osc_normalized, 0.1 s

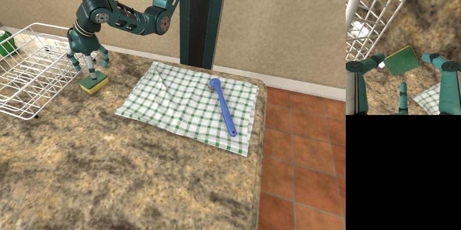R 570 -249 69, 6 -13 -99, -21 97 -14, 94, tips 0 -55 152, 48 28 152, -48 28 152. Camera 988 247 498, -57 -24 -79, -34 94 -4

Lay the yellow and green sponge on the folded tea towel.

[-0.002, -0.006, -0.053, 0.000, 0.000, 0.000, -0.28, 0.000, 0.000, 0.000, 0.000, 0.000, 0.000, 0.000, 0.000, 0.000]
